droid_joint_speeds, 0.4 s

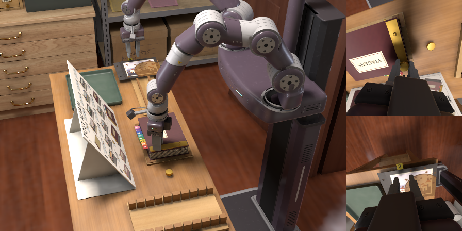R joints 46 45 24 77 1 34 46, 376 -514 925, 0 1 -100, -100 5 0, 28. L joints -16 34 33 85 0 28 167, 450 79 930, -1 0 -100, 48 88 0, 24. Torso joints 794. Base. Camera 842 1343 2129, -26 -73 -63, -95 32 2

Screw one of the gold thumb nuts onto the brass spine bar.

[0.00, 0.00, 0.00, 0.00, 0.00, 0.00, 0.00, 0.70, 0.00, 0.01, -0.01, -0.01, 0.01, 0.02, -1.67, 0.83, 0.000, 0.000, 0.000, 0.000]
